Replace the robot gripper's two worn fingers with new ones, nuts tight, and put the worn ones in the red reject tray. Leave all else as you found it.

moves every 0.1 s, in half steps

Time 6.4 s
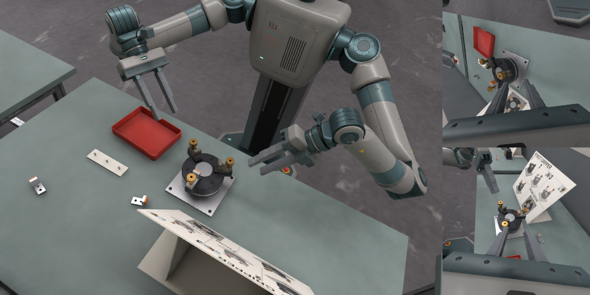C551 R479648395548568444424500435044e433660492 L543663369438578505578562493044e656663366

L437416519458568463500
L437444521455578455500
L444470519456584453500e360364464
L452484519461584451500e392344475
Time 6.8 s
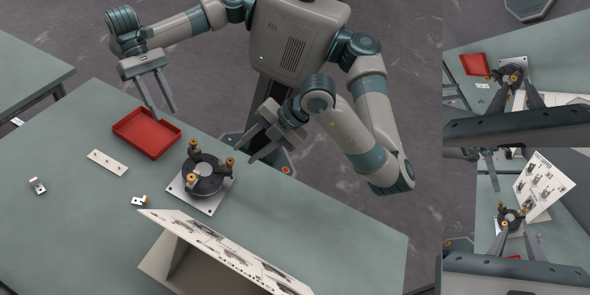C551 R479648395548568444424500435044e433661492 L532655372462592506576535445044e629644357

L467492515467582451500e409334487
Re501500498 L476498512473578452500e415342500
L484514509479572454500e421360511
L489530507485564460500e434388516
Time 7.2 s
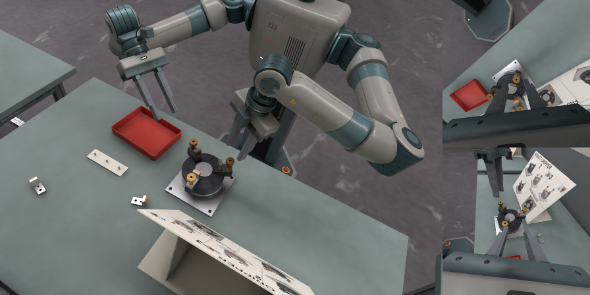C551 R479648395548568444424500435044e433660493 L528656374490600502550507414044e615618356

L497544503491544473500e456428514
L501546503495526485500e476468508
L504534501
hold
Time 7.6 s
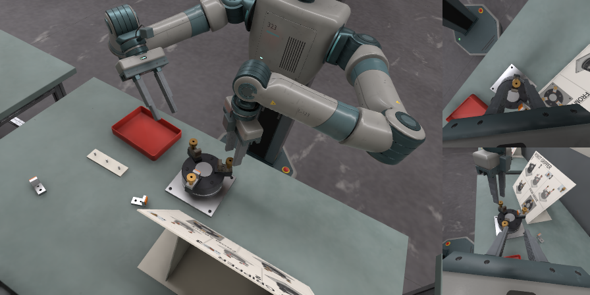C551 R479648395548567444424500435044e433660492 L527663374500600500536500407044e610609357

L502504501500500500500
hold
hold
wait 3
R504496501 L506498502
